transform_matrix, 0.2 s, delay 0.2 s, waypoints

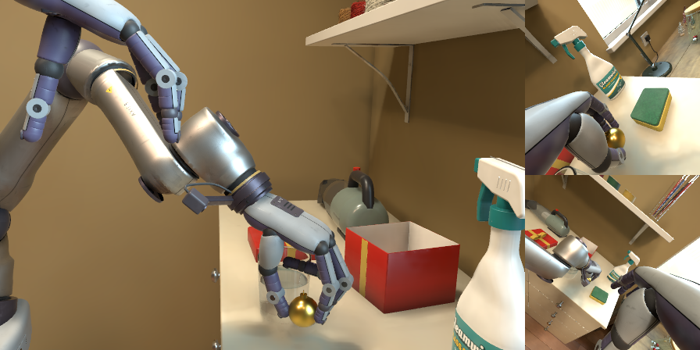R 396 -215 304, 0 0 -100, 99 15 0, 106, tips 16 -12 136, 28 115 137, 6 116 138, -18 116 134. L 604 -104 61, 10 -3 -99, -93 35 -10, 33, tips 16 -25 137, 25 -75 138, 6 -75 137, -11 -28 80. Camera 536 -680 354, 2 98 -20, 100 -2 1
right matrix: -0.149 0.989 0.000 0.396 0.989 0.149 0.000 -0.215 0.000 0.000 -1.000 0.304; gripper: 0.106; thumb: 0.016 -0.012 0.136; index: 0.028 0.115 0.137; middle: 0.006 0.116 0.138; ring: -0.018 0.116 0.134
left matrix: -0.347 -0.933 0.098 0.604 -0.938 0.346 -0.030 -0.104 -0.006 -0.103 -0.995 0.061; gripper: 0.033; thumb: 0.016 -0.025 0.137; index: 0.025 -0.075 0.138; middle: 0.006 -0.075 0.137; ring: -0.011 -0.028 0.080

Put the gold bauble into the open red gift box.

right matrix: -0.148 0.989 0.000 0.396 0.989 0.148 0.000 -0.215 0.000 0.000 -1.000 0.304
left matrix: -0.362 -0.928 0.088 0.640 -0.932 0.360 -0.037 -0.067 0.003 -0.095 -0.995 0.120; gripper: 0.019; thumb: 0.017 -0.035 0.135; index: 0.024 -0.068 0.136; middle: 0.005 -0.072 0.136; ring: -0.011 -0.028 0.072
